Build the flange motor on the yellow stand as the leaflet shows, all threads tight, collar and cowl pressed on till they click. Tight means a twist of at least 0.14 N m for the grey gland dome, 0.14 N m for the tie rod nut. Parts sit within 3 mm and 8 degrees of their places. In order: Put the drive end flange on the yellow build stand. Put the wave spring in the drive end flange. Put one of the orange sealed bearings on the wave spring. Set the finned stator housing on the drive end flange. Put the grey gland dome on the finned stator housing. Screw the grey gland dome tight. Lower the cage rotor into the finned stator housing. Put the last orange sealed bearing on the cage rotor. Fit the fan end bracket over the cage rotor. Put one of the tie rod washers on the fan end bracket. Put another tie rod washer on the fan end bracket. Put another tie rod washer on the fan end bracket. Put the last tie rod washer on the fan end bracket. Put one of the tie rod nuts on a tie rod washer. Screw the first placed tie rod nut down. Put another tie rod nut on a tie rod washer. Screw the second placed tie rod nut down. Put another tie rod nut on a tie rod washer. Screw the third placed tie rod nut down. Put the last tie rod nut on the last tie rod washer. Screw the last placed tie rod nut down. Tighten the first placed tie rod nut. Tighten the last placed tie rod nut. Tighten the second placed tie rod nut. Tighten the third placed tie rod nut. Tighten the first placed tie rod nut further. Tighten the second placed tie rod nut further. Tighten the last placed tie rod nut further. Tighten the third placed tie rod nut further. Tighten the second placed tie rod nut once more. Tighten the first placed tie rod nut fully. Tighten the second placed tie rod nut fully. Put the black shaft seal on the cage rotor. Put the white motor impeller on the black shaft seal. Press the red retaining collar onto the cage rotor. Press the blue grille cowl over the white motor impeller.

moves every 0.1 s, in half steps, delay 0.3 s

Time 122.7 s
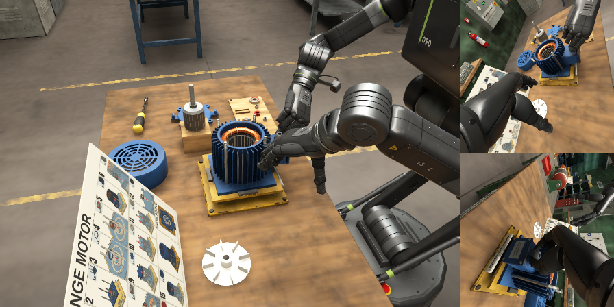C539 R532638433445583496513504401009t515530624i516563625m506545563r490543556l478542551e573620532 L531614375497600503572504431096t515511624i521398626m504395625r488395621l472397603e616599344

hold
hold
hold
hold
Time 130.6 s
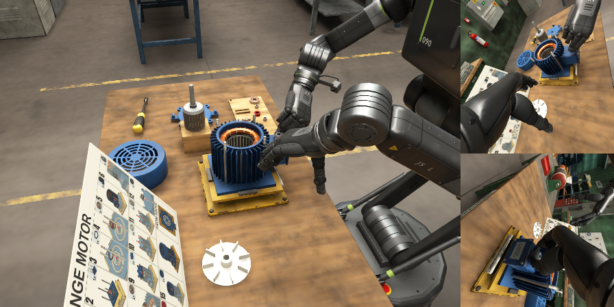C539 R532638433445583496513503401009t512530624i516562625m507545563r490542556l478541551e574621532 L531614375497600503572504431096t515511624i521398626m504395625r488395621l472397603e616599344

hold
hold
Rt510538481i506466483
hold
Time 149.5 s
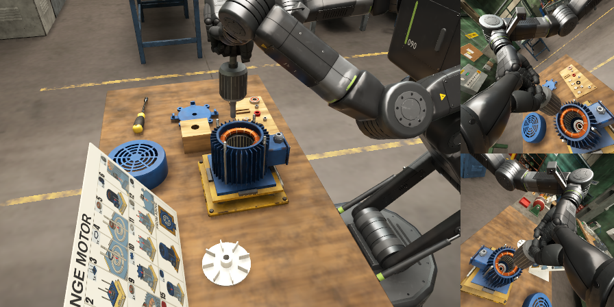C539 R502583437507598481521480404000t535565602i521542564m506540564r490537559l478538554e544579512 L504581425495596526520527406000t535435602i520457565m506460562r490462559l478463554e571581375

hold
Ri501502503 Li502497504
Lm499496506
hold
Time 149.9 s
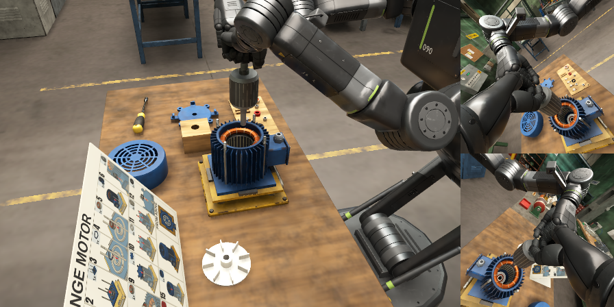C539 R506583431507598481521480404000t535565602i520542564m505540564r490537559l478538554e549579507 L509581419495596526520527406000t535435602i520457565m506461563r490462559l478463554e576580369

Lm499496507
hold
Li502498503
Lm499495507
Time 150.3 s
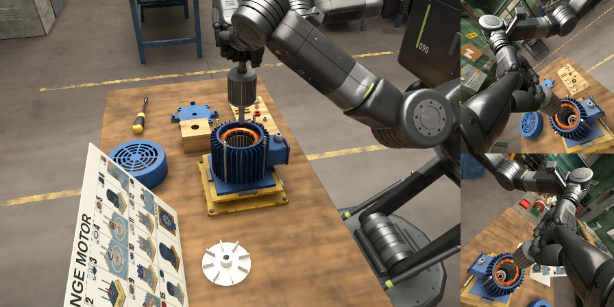C539 R505583432507598481521480404000t534565602i520542564m505540564r490537559l478538554e548579507 L508581420495596526520527406000t535435602i520457565m506460563r490462559l478463554e576581369

hold
R521488472 L503490529
R521500472 L503504529i502499502
R520516475i502503503 L501520530m499495508
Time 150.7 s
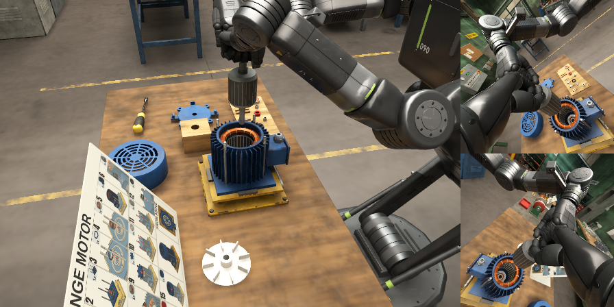C539 R505584432507598481521480404000t534565602i520542564m505540564r490537559l478538554e548579507 L508581420495596526520527406000t535435602i520457565m506461563r490462559l478463554e576581369

R517526477504494502500 L497532532492502498500
R517532477 L496536533m499494508
R517534477 L498538533
R519534477502494503500i501502503 L501538534i502499501
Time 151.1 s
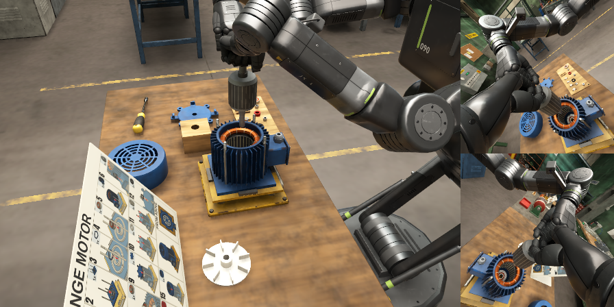C539 R505587432507598481521480404000t534565602i520542564m506540564r490537559l478538554e549581507 L508584420495596526520527406000t535435602i521457565m506460563r490462559l478463554e576583369

R518534476 L499536535494502497500i502500501
R518530476m498505506 L497534534m499495509
R516522475502494503500i501501503 L497524532i502500501
R516510475 L500514532493502500500
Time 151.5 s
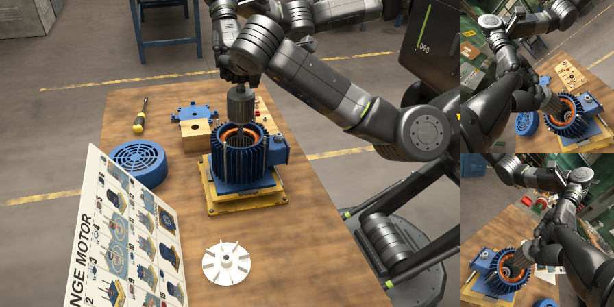C539 R505597433508598480521479404000t535565602i521543563m506540564r490537559l478538554e550588509 L507594421496597525520526405000t535435602i521457565m506460563r490462559l478463554e577588369

R517496474 Li501499501
Rm499505508
Lm499495506
L505484529496504500500m499495506
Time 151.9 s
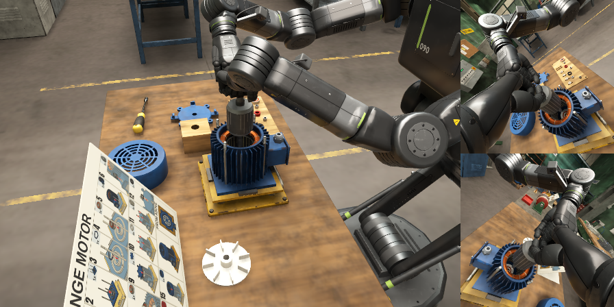C539 R504606434508598480521478405000t535565602i521542564m505540563r490537559l478538554e552593510 L506603421497597524521524405000t535435602i521459563m505460565r490462559l478463554e578592370

R512482472503496501500 Li501497505
hold
Lm499497503
R516480475i500502503 Li500496506
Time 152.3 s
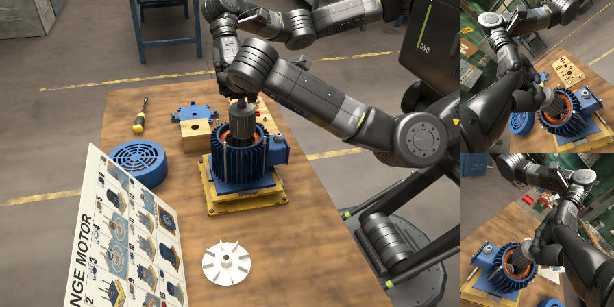C539 R505606434508598480521478405000t535565602i521542563m504541564r490537559l478538554e552593510 L506603422497597524520524405000t535436602i521460560m505458568r490462559l478463554e578592370

R517484474m501504508 L506486531i500496507m500498502
R516496472 L504498530
R515508470 L503510529496504500500i500496507m500499502
R515512470505496501500 L503514529i500495507m500499501
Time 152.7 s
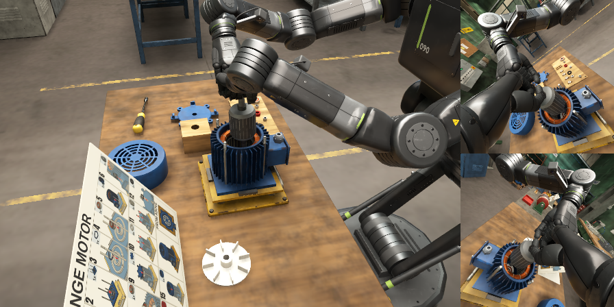C539 R504606434509598480521478405000t535565602i521542563m504541564r490537559l478538554e552593510 L506603421497597524521524405000t535436602i521459561m505457568r490462559l478463554e578592370

R515512470 L505514529i500495508m500500501
R519508468505496504500m500505506 L504510528497502499500
R520516467506496503500 L506518527m499500500
R519524468 L505526525i501494509
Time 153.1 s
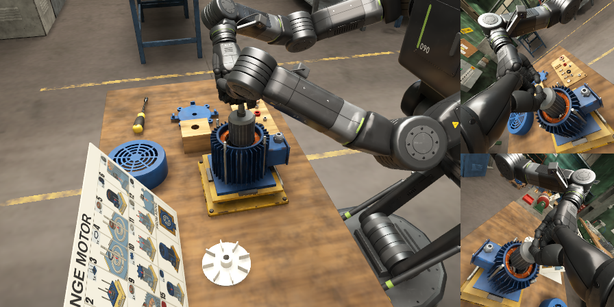C539 R504610434509598480521478405000t535565602i521542563m505540565r490537559l478538554e552595510 L506608421497597524520524405000t535436602i520459561m505457567r490462559l478463554e579594370

R517528469m500505506 L504530523m499500499
L504528523492504498500m499501499
Ri501503504 Li502494508
Lm499501499
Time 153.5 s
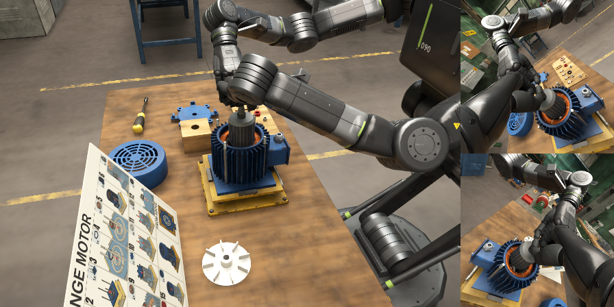C539 R504612434508597478520477405000t535565602i520542563m506541565r490537559l478538554e553597510 L506609422496596527520527406000t535436602i520459562m505458567r490462559l478463554e579596371

Li502494508m500501498
hold
Rm499503504
Ri501503505
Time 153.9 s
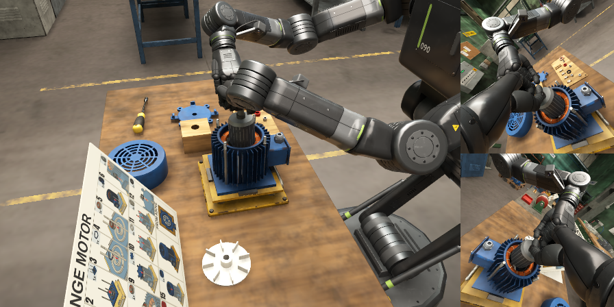C539 R504614434509597477520476405000t535565602i521542563m507542566r490537559l478538554e553597510 L506611422496596528519528406000t535435602i521458563m505460564r490462559l478463554e580597371

Rm498502504
R523502468 L501500522i501496506m499499502
R520490467 L503488521
R520478467m498502503 L503476521
R519468468 L501464522
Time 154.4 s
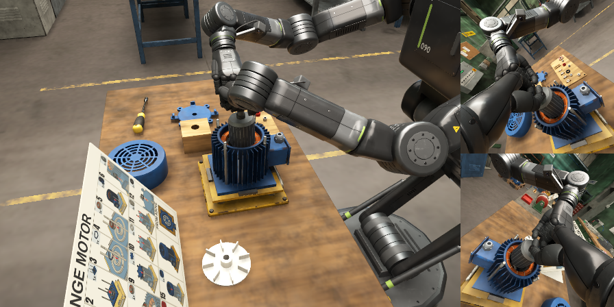C539 R504614434509597478519476405000t535565602i521542563m507542566r490537559l478538554e553597510 L507612422496596527519527406000t535435602i521457564m506461561r490462559l478463554e580597370

R521458472 L499454526i500496505m500499503
R522452474i501503506m498502502 L500450528
R524458474 L500456528m500498504
Rm497501502 L500468528i501497505
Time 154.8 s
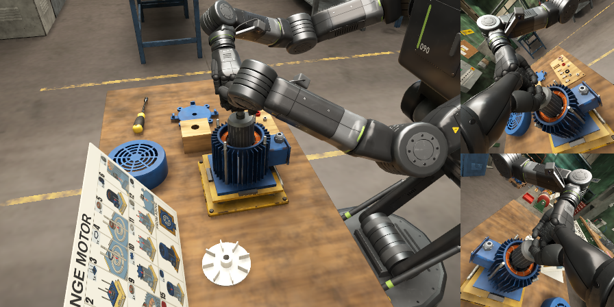C539 R503612433509598480520479404000t535565602i520542563m506541566r490537559l478538554e552595509 L507610421497596526520526406000t535435602i521457565m505461561r490462559l478463554e580596370

Lm500497504
Ri501504506 Lm500497505
Rm497501501 Li502497504
hold
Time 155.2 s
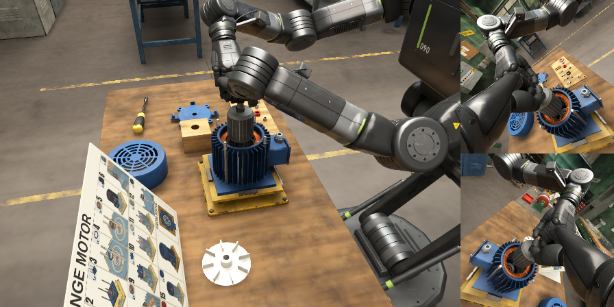C539 R504608433509598481520479404000t535565602i520541563m506542566r490537559l478538554e552593509 L507605421497596526519526405000t535435602i520457565m505461562r490462559l478463554e579594370

Ri502505506m498501500 L500480528i502498503m500497506
hold
Rm499501502 Lm500496506
R520488475 L501484530i502498503
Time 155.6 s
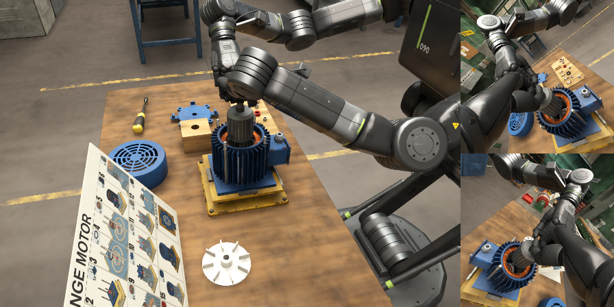C539 R504608433509598481520479404000t535565602i520541563m504540564r490537559l478538554e552593509 L507606421497596526519526405000t535435602i520457565m505461562r490462559l478463554e579594370

R519498480m499502505 L504492535i502498503
R520508482505496501500 L508500537497502499500i502498503
R517512481m500503507 L507506535
R516512475506496503500i500503504 L505504532i501498503
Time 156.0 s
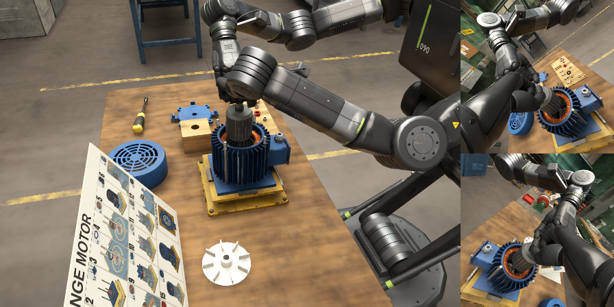C539 R505608433508598481521479404000t534565602i521543565m504539560r490537559l478537554e552594510 L506606421497597526520526405000t535435602i521458564m506459564r490462559l478463554e579594371

R514514471508496502500m501504507 L505506529
R512518472 L505512529496504500500
R509518476i501502502m501505508 L502510531495504499500m498498503
Ri501501501m501506509
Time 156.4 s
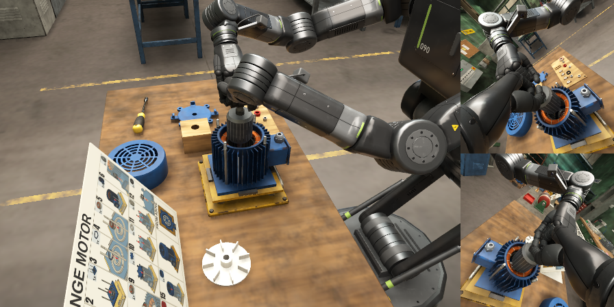C539 R505611434508598481521479404000t534565602i521544566m503538560r490537559l478537554e553596510 L507609422497596527520527406000t535435602i521458564m507459565r490462559l478463554e580596371

hold
Rm501506510 Li501497503
Ri500499499m501506510 L502506536
hold
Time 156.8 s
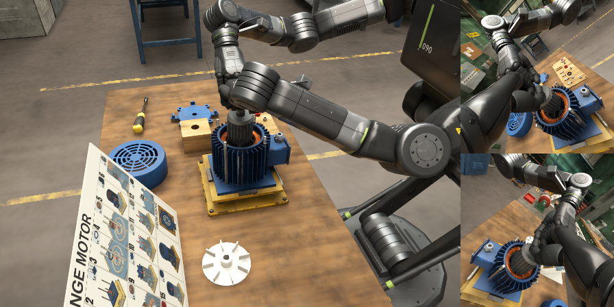C539 R505612433508598481522480405000t534565602i521545567m504538560r490537559l478537554e553596509 L507610421496595530520531407000t535435602i521458564m506459565r490462559l478463554e580597371

Ri500498499m501507511 Lm498499502
R511512482i501498499
R511506482i501499499m500508512 L502502536
R512494481i501499498 L503492533i501498504
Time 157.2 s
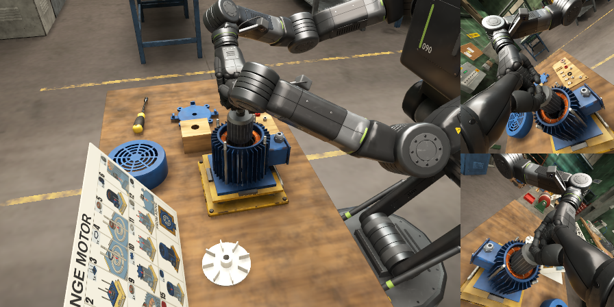C539 R505612433508598481522479405000t534565602i521545567m505539560r490537559l478537554e553596509 L507610421496595531520531407000t535435602i521458563m506459565r490462559l478463554e580597371

R511482480i501499498 L503480533
R512470477i501499498m499507511 L504468530
R514460476i501499498m499507511 L505458529
R520454475m499506508 L506450527
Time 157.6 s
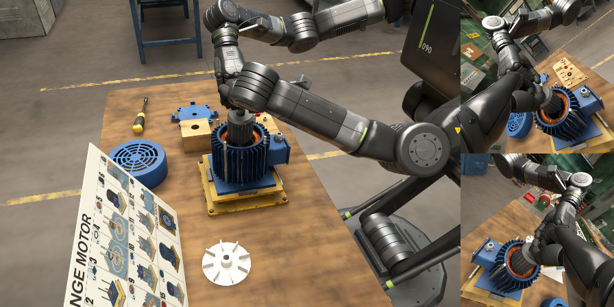C539 R505612434508598482521480404000t534565602i521543565m507540562r490537559l478537554e552595509 L507609421497595530520530407000t535435602i521458563m505460564r490462559l478463554e580597371

R523458475 L506452527
R521470476i500501502m499504505
Ri500502504m499503503
Ri499501502m498503504 Li500500501m500496507
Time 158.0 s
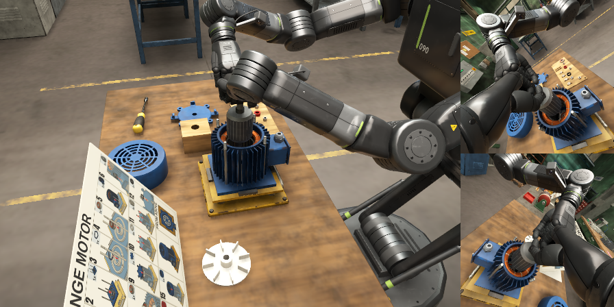C539 R504607434509598483521481404000t535564602i521540560m507543569r490537559l478537554e551593509 L507605422498596527520527406000t535435602i521458564m504461562r490462559l478463554e579594371

R511500482m498503504 Lm500496508
Rm498503504 Li499500500m501496508
Rm499503504
Ri500501503m499504505
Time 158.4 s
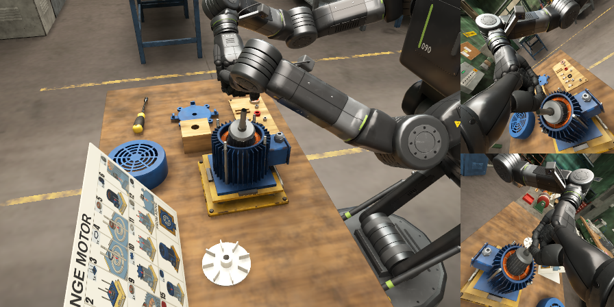C539 R505604433509598482520481404000t535564602i521541561m506542567r490537559l478537554e551591508 L508602423497596528520528406000t535435602i521457566m503461560r490462559l478463554e578593371

Rm499504505 Lm501496507
R516502479m499503504 L498498517m502495507
R515514473i501501503 L495508512i500500499
R513524467505494501500i501502504 L493516508m502495507
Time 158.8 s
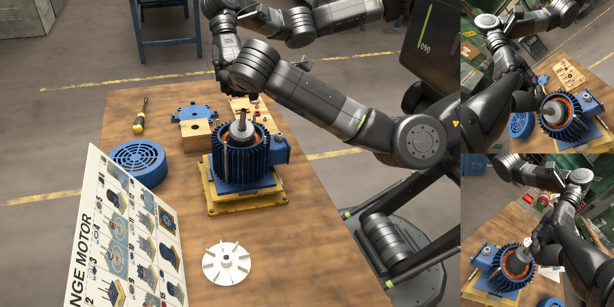C539 R505604433509598482520481404000t535565602i520541562m505541565r490537559l478537554e551591508 L507603423497596527519527406000t535435602i520457565m504461562r490462559l478463554e578593371

R512528465m500503505 L495522507m501495508
R514528469505494501500e500498479 L495522507498500497500m501495508
R516526475505494501500 L498522513
R518524478505494501500t500501499 L498520520495502496500i501500501
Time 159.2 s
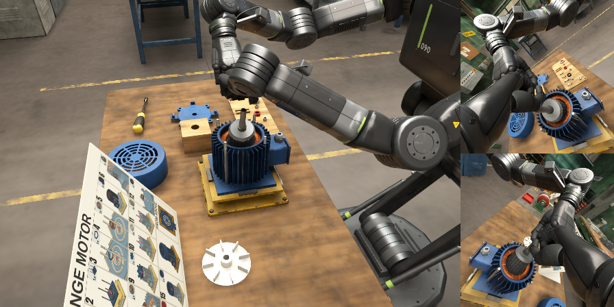C539 R504607432509598482520481404000t535565602i521542563m505540564r490537559l478537554e551592507 L507605422497596527519527406000t535435602i520458564m505460563r490462559l478463554e579594371

R519524480m500504506 L498518520
R518522478505494501500 L498518520495502496500m500496508
R518520478 L497516518
Lm500496510
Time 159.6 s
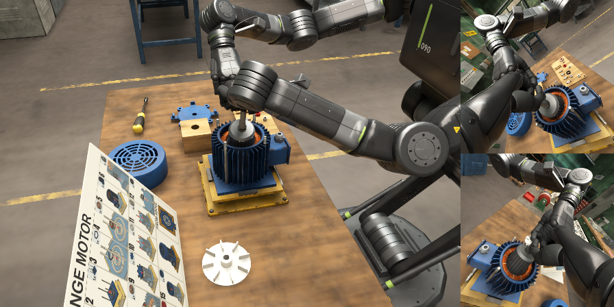C539 R503612430510598483520481404000t535565602i521542564m505540563r490537559l478537554e552593506 L507610420497596528520528406000t535435602i520458563m506459562r490462559l478463554e580597371

hold
Rm500504507 L498514517t499498499
Rt499501500i499501502 Li499500504m500497511
Li499500505m500497512
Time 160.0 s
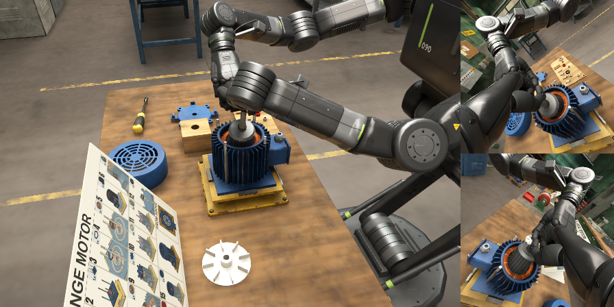C539 R504614431510598482520480404000t535565602i521542564m505540563r490537559l478537554e552594506 L506611421498596527520527406000t535436602i521458561m506458560r490462559l478463554e579596371

hold
Li500500506m501497513
R517502477t500502499m500505507 L498510517m501497514
R517492477 L498498517t500498498i500500507e492488507
R519480477i501500501m499505507 L498488517m500497515
R519472477 L498478517m500496514
R520464479t500500499 L499470519t500499500
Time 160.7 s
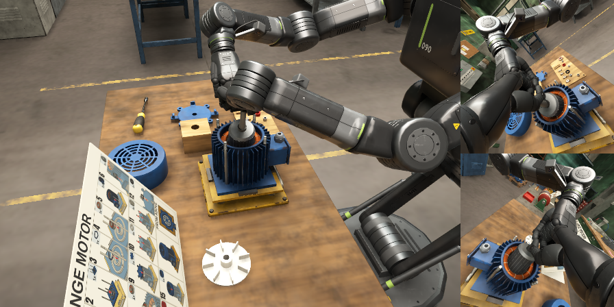C539 R504614431510598482520480404000t534565602i520542564m506540564r490537559l478537554e552594506 L506611421498596527520527406000t534435602i521458562m506459561r490462559l478463554e579596371

R523462480t500500499 L500468521i500499503m500495511
R521470481t500500499 L500474521
R520480479t500501500 L499484522m500494509
Rt500501500m499506507 Lt500500499i500499502m500493507
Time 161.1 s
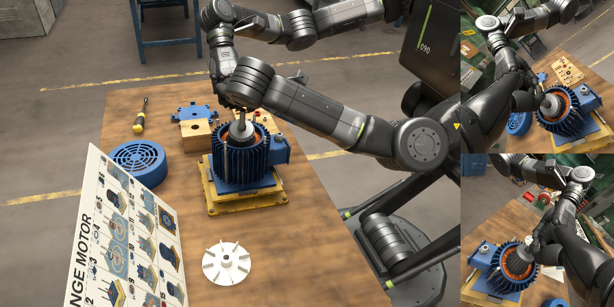C539 R503609431511598483519482404000t534565602i521542564m506540563r490537559l478537554e551591506 L506607420498596528520528406000t535435602i520459566m506462568r490462559l478463554e579594370

Li500499501m500493506
Lm501493505
Ri500501501m499505508 Li500499500m501493505
Lm501494505
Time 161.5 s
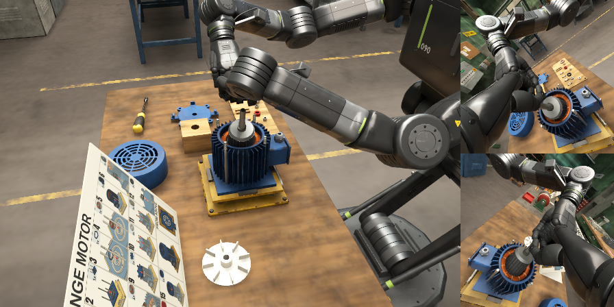C539 R504607431511598484519482404000t535565602i521542564m506540563r490537559l478537554e551590506 L506604420498596528520528406000t535435602i520459566m505463569r490462559l478463554e578593370

Li501499500m501494505
Rm499505509 Li501499499m501494504
R518496476 L497500515i501498499m500494504
R517502465504492502500 L497508506m500493504
R517510458 L496516500495500496500i500499500m500494505
R517516462 L498522504
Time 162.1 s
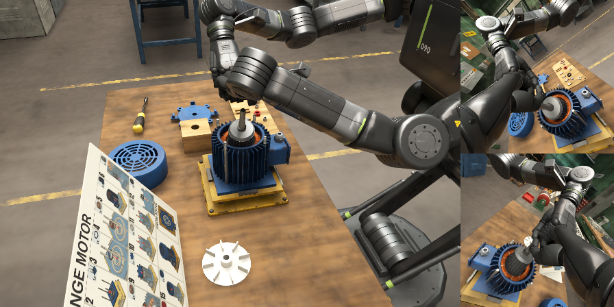C539 R503607431511598483519482404000t535565602i521542564m505540564r490537559l478537554e551590506 L507604420498596528519528406000t535435602i521458564m506460565r490462559l478463554e578593370

R518520471504492502500 L495526512496502493500
R517522477 L496526516i500500501
R516518479504494502500 L495520519
R518508478504494502500 L498510520i500501501m500496506
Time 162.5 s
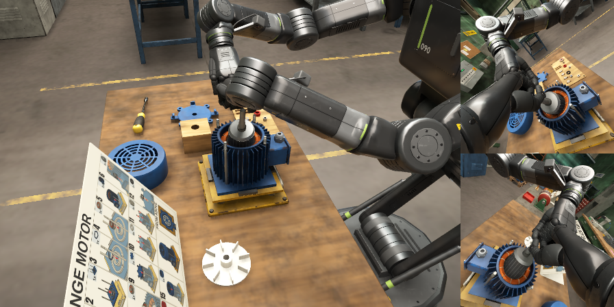C539 R503611428512598484519482404000t535565602i521542564m505540564r490537559l478537554e551591503 L506609417499596529520528406000t535435602i521457563m506458563r490462559l478463554e579595369

Rm500506507 Lm500496507
Ri499500500
L497508518
Lm500496508
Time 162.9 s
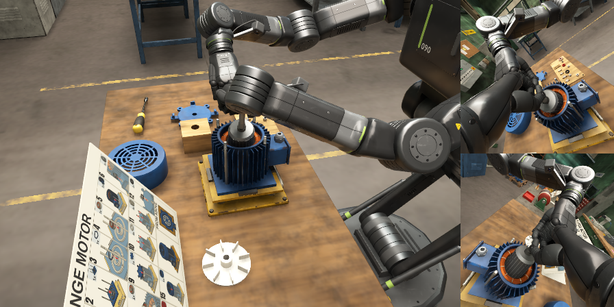C539 R503613428512598483519481404000t535565602i521542564m505540564r490537559l478537554e551592502 L506610417499596529520528406000t535435602i521458562m506458562r490462559l478463554e579595370

hold
Lm500496509
Ri501499500m499505508 Li500501503m500496509
R518500478 L499504519
R515488478 L499494519m500496509
R515478478 L498482517m500496509
R516468479 L498470520
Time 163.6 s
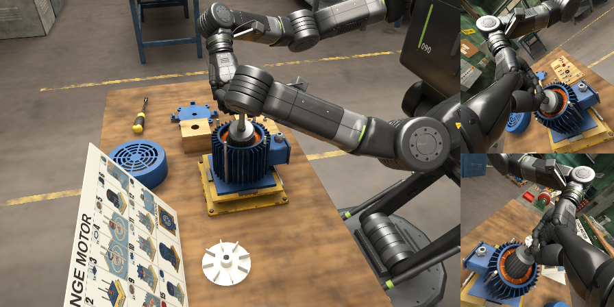C539 R503613428512598483519481404000t535565602i520542564m505540564r490537559l478537554e551592502 L506610417500596528520528406000t535435602i521458563m505460563r490462559l478463554e579595370

R519462480 L500464521
R520462482 L501464522m500494508
R519468480 L501470522i500499500
R518478478i500501500
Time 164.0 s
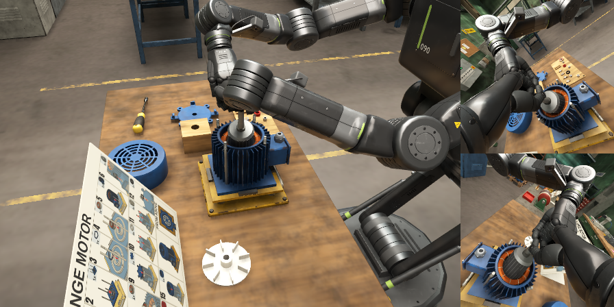C539 R502610427512598484519482403000t535565602i521541563m505540564r490537559l478537554e551590502 L505607417500596528521528406000t535435602i521459564m505461564r490462559l478463554e579593370

Lm501494508
Ri500501501m500505508
Lm501493508
hold
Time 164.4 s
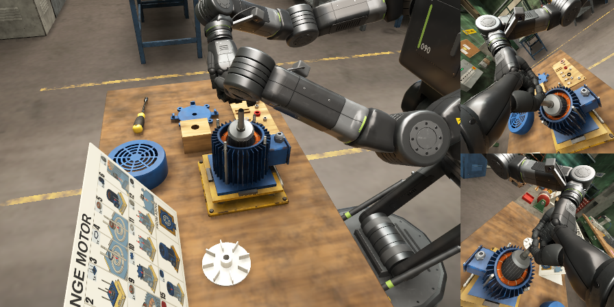C539 R503605427512598484519482403000t535565602i521542563m505540564r490537559l478537554e550587501 L506603417500596529521528406000t535435602i521458564m505461564r490462559l478463554e578591370

Rm500506507
hold
Lm499494508
R516494484 L500498516
R516492495i499500501 L502498503
R515496505506492503500 L504498491i500499500m500494508
R510504510514492504500i500499500 L507498480i500500499m500495507
R508516509524492505500m500504506 L507498473
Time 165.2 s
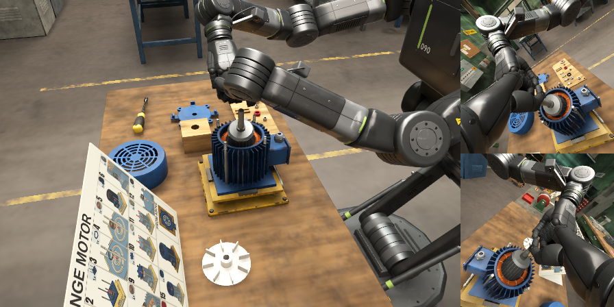C539 R503605428512598484519482404000t535565602i521542564m506541565r490537559l478537554e550588502 L506603417500596529520528406000t535435602i521458564m505459565r490462559l478463554e578591370

R506526506526494506500m500502503 L508498470499500498500m500499502
R506530506528496505500m500500501 L508508470504500500500m500501500
R503530505525496504500m500496495 L509528479512500500500m500505494
R505528504525496504500m500495494 L507542492517500502500m500505493
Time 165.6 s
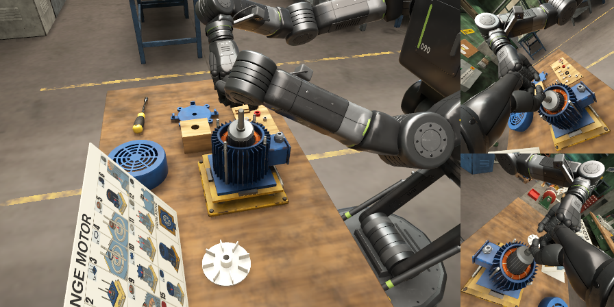C539 R504608430511599494523492403000t535565602i520542564m505546572r490537559l478537554e550586501 L507603412501596528520527406000t535435602i521458563m505454572r490462559l478463554e579591368

R506524503523498503500 L504546500519500501500
R505518504518498503500m500498496 L504546502519500501500
Rm500499497 L504546507520500502500
Rm500499498 L504542507520500502500m500500499
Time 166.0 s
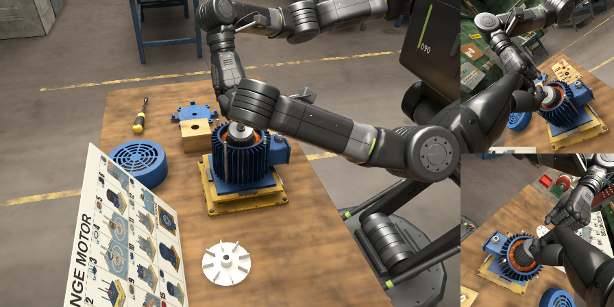C539 R504614432508599512526510404000t535565602i521542564m505542567r490537559l478537554e550584497 L508609409500593536520536409000t535435602i521458563m505459566r490462559l478463554e581595366

R503498501 L505538504517500502500
L505532501513500502500
L504518502
L504504502503500501500
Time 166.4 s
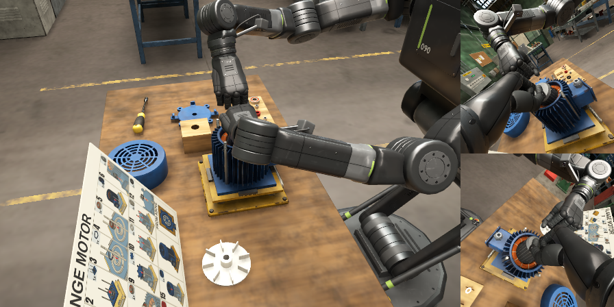C539 R504616432507598518526516405000t535565602i521542564m505540564r490537559l478537554e550583496 L508620410499587550519549415000t535435602i521458563m505459564r490462559l478463554e585604367

hold
hold
hold
R500504496501504502500 L495494512504500502500
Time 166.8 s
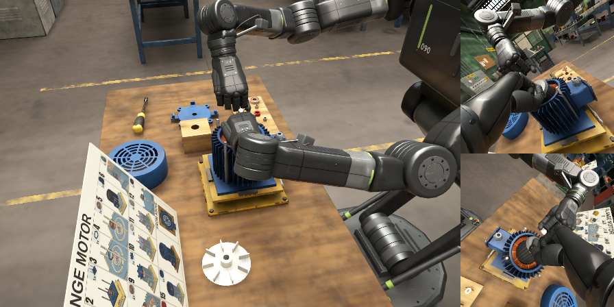C539 R504616432507598518526516405000t535565602i521542564m505540564r490537559l478537554e550583495 L508622410498585553519552417000t535435602i521458563m505459564r490462559l478463554e585606368

R498510489501508502500 L491490524507498505500
R502510483501506502500 L492488530506498503500
R503504482 L496488525
R507500480 L499486522e494490506
R507500480 L500486521e493490504
